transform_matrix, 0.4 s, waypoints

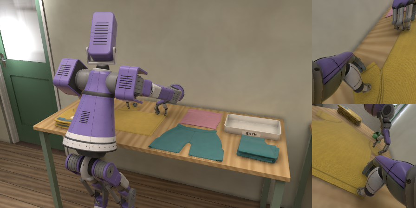R 580 -146 21, 0 0 -100, 9 100 0, 45, tips 15 17 124, 21 77 125, 4 77 125, -12 78 122. L 632 122 20, 0 0 -100, -86 51 0, 45, tips 15 -17 124, 21 -77 125, 4 -77 125, -12 -77 122. Base. Camera -1120 -777 879, 85 34 -39, 36 -93 -1
right matrix: -0.996 0.087 0.000 0.580 0.087 0.996 -0.003 -0.146 0.000 -0.003 -1.000 0.021; gripper: 0.045; thumb: 0.015 0.017 0.124; index: 0.021 0.077 0.125; middle: 0.004 0.077 0.125; ring: -0.012 0.078 0.122
left matrix: -0.505 -0.863 0.002 0.632 -0.863 0.505 0.001 0.122 -0.002 -0.001 -1.000 0.020; gripper: 0.045; thumb: 0.015 -0.017 0.124; index: 0.021 -0.077 0.125; middle: 0.004 -0.077 0.125; ring: -0.012 -0.077 0.122
base: 0.000 0.000 0.000

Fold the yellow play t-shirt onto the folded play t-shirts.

right matrix: -0.996 0.087 0.000 0.581 0.087 0.996 -0.004 -0.147 -0.001 -0.004 -1.000 0.018; index: 0.021 0.076 0.125
left matrix: -0.505 -0.863 0.002 0.632 -0.863 0.505 0.001 0.122 -0.002 -0.001 -1.000 0.017; gripper: 0.046; ring: -0.012 -0.078 0.122
